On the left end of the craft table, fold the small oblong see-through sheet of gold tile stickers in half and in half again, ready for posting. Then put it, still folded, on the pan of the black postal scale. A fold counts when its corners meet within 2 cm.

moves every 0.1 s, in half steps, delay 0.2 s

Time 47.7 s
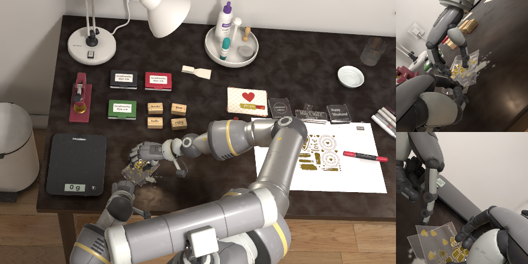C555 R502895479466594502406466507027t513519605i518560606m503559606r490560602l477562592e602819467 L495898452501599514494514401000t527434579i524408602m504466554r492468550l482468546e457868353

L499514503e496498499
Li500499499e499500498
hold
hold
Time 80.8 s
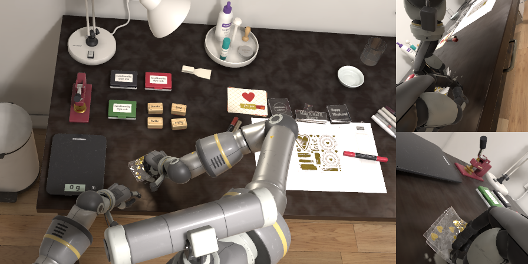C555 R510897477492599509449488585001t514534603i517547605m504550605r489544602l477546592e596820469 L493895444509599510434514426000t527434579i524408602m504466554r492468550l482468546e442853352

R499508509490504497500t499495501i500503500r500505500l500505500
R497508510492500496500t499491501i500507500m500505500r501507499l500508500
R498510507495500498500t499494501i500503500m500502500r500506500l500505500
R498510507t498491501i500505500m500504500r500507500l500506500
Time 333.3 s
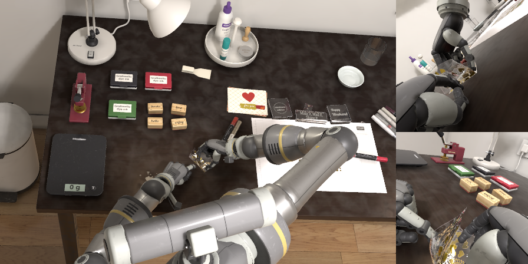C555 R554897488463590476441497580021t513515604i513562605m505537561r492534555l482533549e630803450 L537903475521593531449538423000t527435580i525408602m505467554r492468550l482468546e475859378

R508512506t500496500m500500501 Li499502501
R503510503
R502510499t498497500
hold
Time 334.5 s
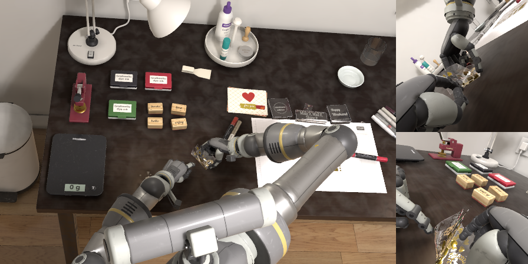C555 R556897490465591476441498580024t515514604i513567605m505536562r492534556l483533550e629802450 L536897475521593531449538423000t527435580i523410602m505467554r492468550l482468546e472858378

Rt493491500 L516466516e497466527
Rt492490500 L524482521e510470528
R501510502 L524498521
Rt492489499i501500500 L521516518
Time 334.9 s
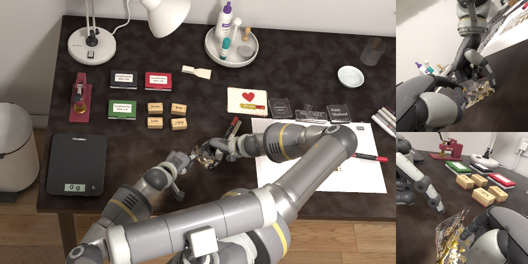C555 R556897489465591476441498580025t514515605i512567605m505537562r492534556l483533550e629802450 L539889478521593531449538423000t527435580i524408602m505467554r492468550l482468546e472852383

Rt492488499 L517530513
Rt491488499 L512540511
Rt491488499 L510544509
L506542506
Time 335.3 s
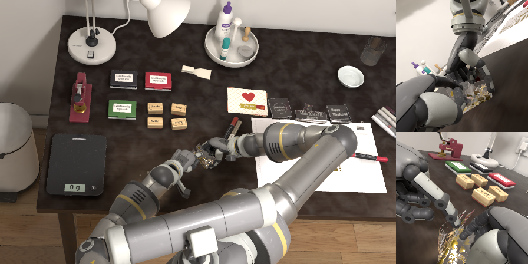C555 R556897490465591476441498580025t514514604i513567605m505536562r492534556l483533550e629802451 L543895481521593531449538423000t527435580i524408602m505467554r492468550l482468546e478852386

Rt490487499 L506536504
L503530503
L503520501
Rt489487499 L500512500i500502501
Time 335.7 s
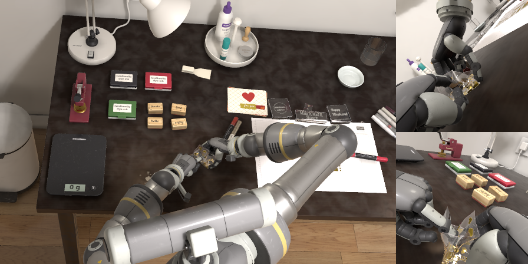C555 R556897490465591476441498581026t514513604i513568605m505536562r492534556l483533550e629802451 L544902482521592531449538423000t527435580i524406601m505467554r492468550l482468546e482853386

Rt489487499i500499500 Li500503502
Li500504502
Rt488487499 Li500505502
Li500506502
R503508501499500498500
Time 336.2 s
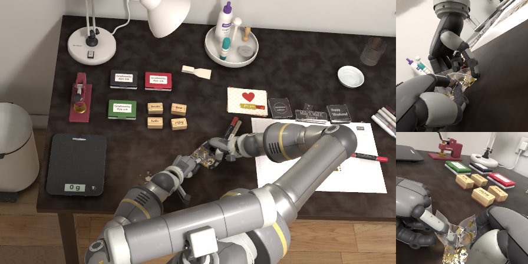C555 R556897490465590476441498581027t513512604i513568605m505536562r492534556l483533550e629802451 L544903482522592532449539423000t527435580i524405601m505467554r492468550l482468546e482854386

R505506502496500495500 Li501506502
R503504503494498494500i500498500 Li501507502
R499502504494498496500
R498500505494498496500t494496498
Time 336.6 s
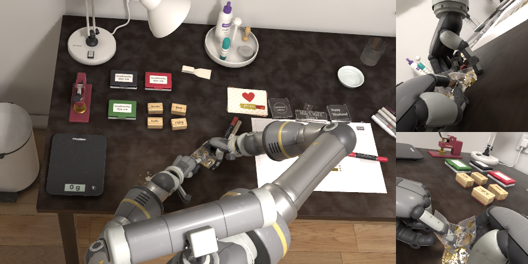C555 R556897490468591473441503580036t508503605i513568605m505536562r492534556l483533550e627799453 L544903482522592532449539423000t527435580i525406601m505467554r492468550l482468546e482854386

R497498503494498496500t506500500i500499500 Li499506503
R496496501492500494500t509507501 Li499507503
R497494503488504489500t509511501e469472521 L497504497
R495494504483506487500t504504501i500496500r500500499 L494506496
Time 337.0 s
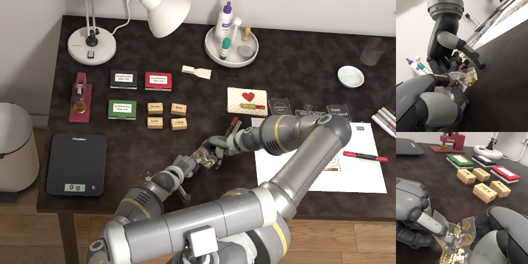C555 R556896490472590467441510580035t510503604i513567605m505536562r492534556l483533550e623795456 L544903482522592532449539423000t527435580i525407602m505467554r492468550l482468546e482854386

R495494504483506489500i499500500r500500499 L490506491i499506502
R496496506489504493500t501502500i500499500r499500500 L485506486
R496496506494500496500t500506500i500498500r500500501 L482506485
R498500505t500509500i500497500 L483506487
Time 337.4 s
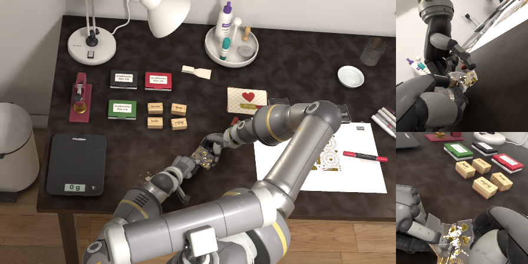C555 R555895491477588459445523580030t513508605i513565605m505536562r491534555l482533550e614789460 L542903480522592532449539423000t527435580i525408602m505467554r492468550l482468546e480855384

R498502507t500505500i500496500 L485506488
R500502506500502500500t500505500 L488506489i499506502
R499502503503498503500t500501500i500499500 L491506493
R500502500508492506500t500504499i500496499m500500499r500500499l500500499
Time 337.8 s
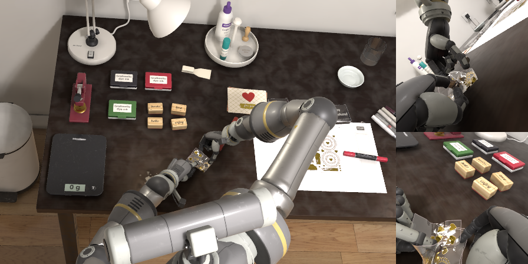C555 R555895492477588459445523580021t513515605i513561605m505536562r492534556l482533550e613788461 L539903478522592532449539423000t527435580i524408602m505467554r492468550l482468546e476856382

R503504501514488510500t500502499i500497499
R503510501518488515500t500501500i500500499
R502512499518488515500t500499501i500504501m500500501l500500501 Li499506501
R499512498515488514500t500498501l500500501
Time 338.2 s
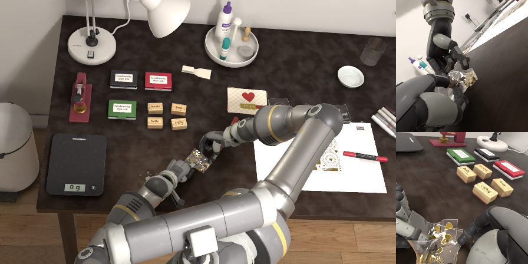C555 R555896493473590466438511577018t513517604i513559604m505536561r492534555l482533549e620795457 L539903477522592532449539423000t527435580i524408602m505467554r492468550l482468546e476856382

R497510499510492509500t500499500
R498510501 Li499506502
R502510499
R502508499500500500500
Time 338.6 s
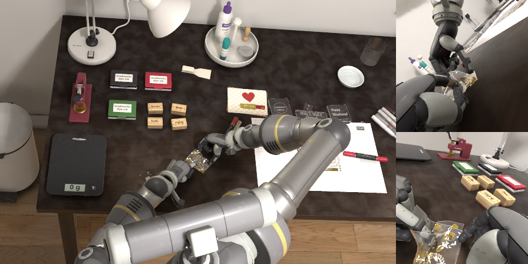C555 R555897493469591471433500574021t513515605i513562606m505536562r492534555l482533550e625801454 L539903477522592532449538423000t527435580i524408602m505467554r492468550l482468546e476856382

R500508500
hold
Rt499500500i499501499 Li500505502
R501506497503498503500
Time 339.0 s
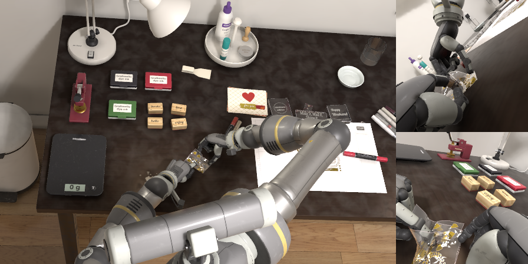C555 R555897493469591471432500574021t513515604i513563606m505536562r492534555l482533550e625801454 L539903477522592532449539423000t527435580i523408602m505467554r492468550l482468546e476856382

R501502497509496507500
R497500499509490507500 Li500505502
R493502498504484505500t499501500i500499500
R494506500497488497500t500504500i501496500m500500498r500500499l500500498
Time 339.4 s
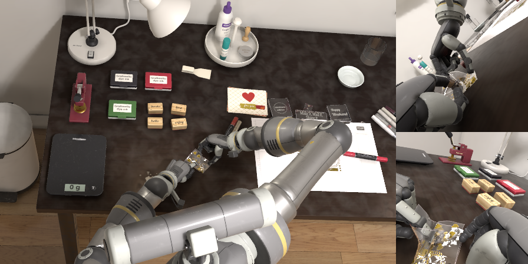C555 R555897492467591474429494570021t513516604i512564605m505536562r492534555l482533550e626802453 L539903477522592532449539423000t527435580i524408602m505467554r492468550l482468546e476856382

R496512501490498491500m500500497r500500498 Li500505502
R499512503491502493500t500505500r500500497 L497502499
R498510501497502497500m500500498l501500498 L497494499
Rt499503500m500500498r500501498 L495484498
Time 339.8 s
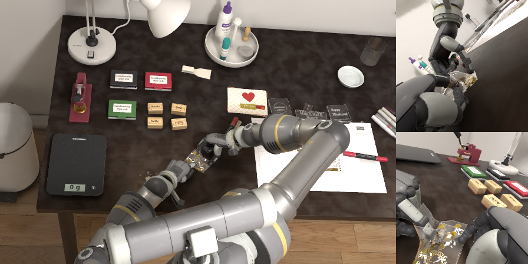C555 R555897492472591469426500567019t514517604i513560605m505536560r492534553l482533548e625803455 L539903477522592532449538423000t527435580i524409603m505467554r492468550l482468546e476856381

Rt498503500m500500499r500501500 L491472493i500503501
Ri499501501 L488464489
Rt498502500m500500501l500500501 L485462488i500497499
Rm500500502r500500501 L485462486i500496498
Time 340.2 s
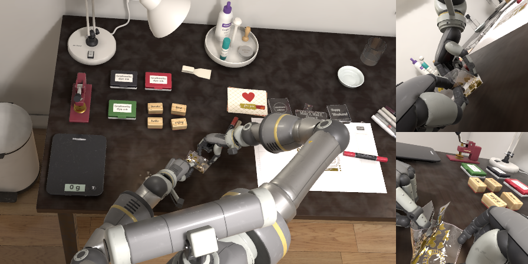C555 R555897492472591469426500568019t514516605i513560605m505536558r492534552l483533547e625803455 L537897475521593531449538423000t527435580i524412604m505467554r492468550l482468546e472856380

Rt499503500i500501500 L483464487i500496498
Ri500501500r500499501l500500501 L480478486
Rm500500501 L481496481
Rr500500501 L482512485
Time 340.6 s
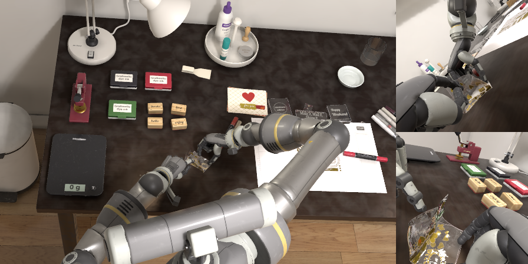C555 R554897492472591469426500568019t514516605i513559605m505536560r492534553l482533548e625803455 L533890471521593531449538423000t527435580i524408602m505467554r492468550l482468546e466855378

L488524491
L494522496
hold
L500504500
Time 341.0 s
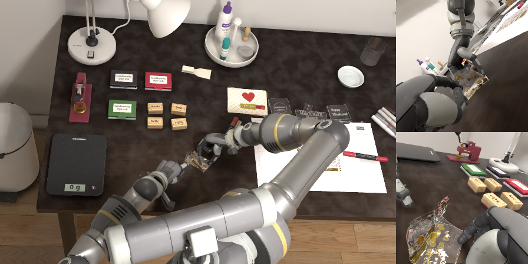C555 R554897492472591469426500568019t514516605i513559605m505536561r492534554l482533549e625803455 L531893469521593531449538423000t527435580i524408602m505467554r492468550l482468546e464857375

Rm500500501
Rl500500501
hold
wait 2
L500500500
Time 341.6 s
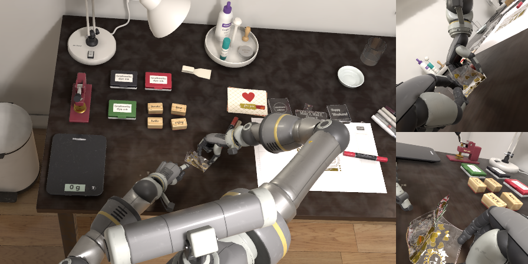C555 R554897492472591469426500568019t514516605i513560605m505536562r492534554l482533550e625803455 L531894469521593531449538423000t527435580i524408602m505467554r492468550l482468546e464857374

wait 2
L511506507
L524510513
L529508517
L524508519
L519508519
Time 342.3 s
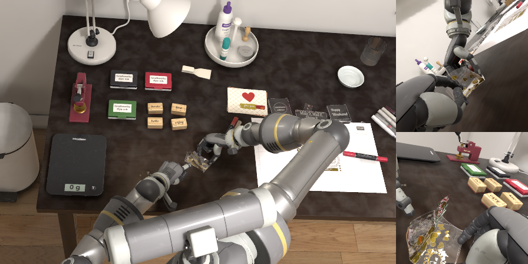C555 R554897492472591469426500568019t514517605i513560605m505536562r492534554l482533550e625803455 L534895471521593531449538423000t527435580i524408602m505467554r492468550l482468546e468857377

L519506519
L517508517
L517510517
L512516517
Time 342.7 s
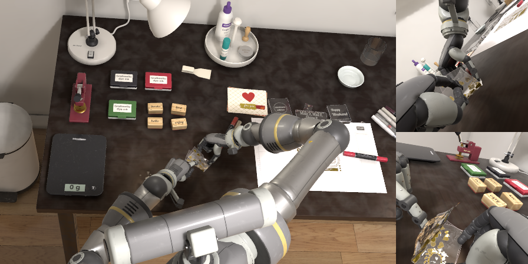C555 R554897492472591469426500568019t514516605i513560605m505536562r492534554l482533550e625803455 L539896475521593531448538423000t527435580i524408602m505467554r492468550l482468546e473857380

L511520513
L508522510
L505522509
L502518506
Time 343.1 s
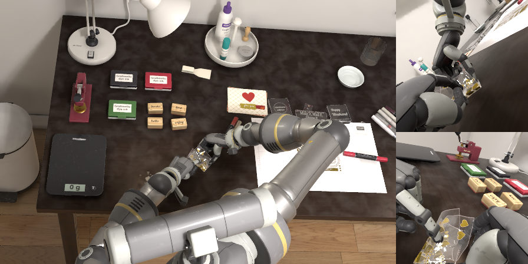C555 R554897492472591469426500568019t514517605i513560605m505536562r492534554l482533550e625803455 L542899478521593531449538423000t527435580i524408602m505467554r492468550l482468546e478856382

L501514502
L497510499
L496506495
L493504492i501501501
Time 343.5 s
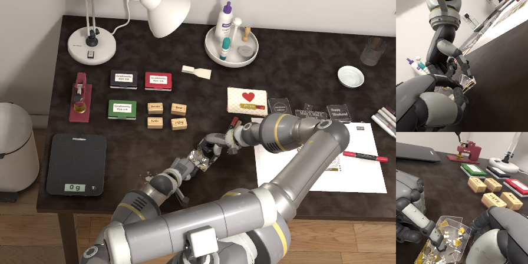C555 R555897492472591469426500568019t514517605i513560605m505536562r492534554l482533550e625803455 L542903478521593531449538423000t527435580i524407601m505467554r492468550l482468546e479857383

L490502491
L488502489
L488502489i500504502
L490502491i499504502
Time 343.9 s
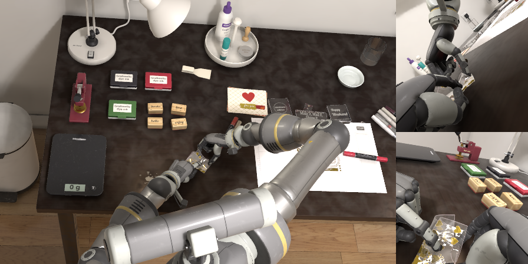C555 R554897492472591469426500568019t514517605i513560605m505536562r492534554l482533550e625803455 L541903476521593531449538423000t527435580i525405601m505467554r492468550l482468546e477858380

L492502490i499504502
hold
hold
hold
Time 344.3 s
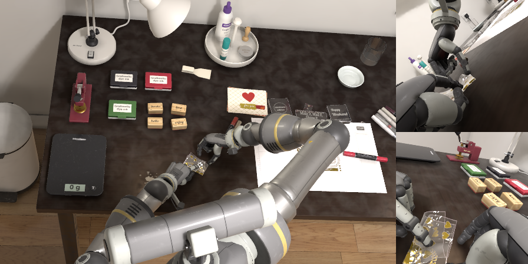C555 R554897492472591469426500568018t514517605i513560605m505536562r492534554l482533550e625803455 L539903474521593531449538423000t527435580i524406602m505467554r492468550l482468546e475859378

R498498501500492500500r500500501 Li500503501
R496488501503484497500t498501500i499502500 Li500503500
R493474505514480497500t499498500i500503500m500500501 L498502501
R490464501523476498500t500497500i500503500 Li499505501
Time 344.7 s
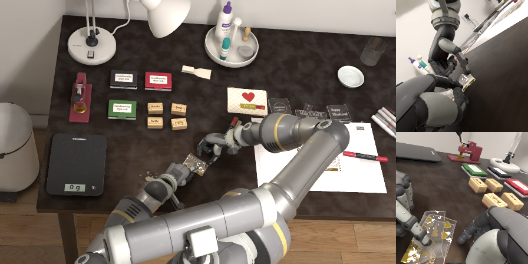C555 R554897492474591468423501564017t513518605i513560605m505536562r492534555l482533550e624802455 L539903474521593531449538423000t527435580i524407602m505467554r492468550l482468546e474859378

R487464498526474501500t500497500
R484470497527474503500
R484474497527476505500
R485482495526478508500
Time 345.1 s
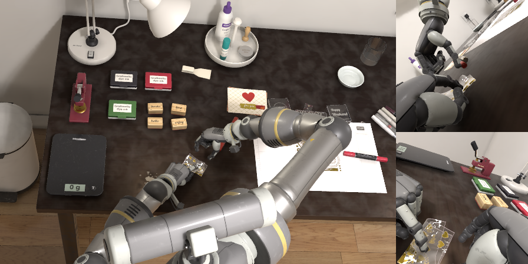C555 R552890492479596480413491548021t513516605i513563605m505536562r492534555l482533550e625798454 L538903474521593531449538423000t527435580i524408602m505467554r492468550l482468546e474859378

R490490497517488505500
hold
hold
hold
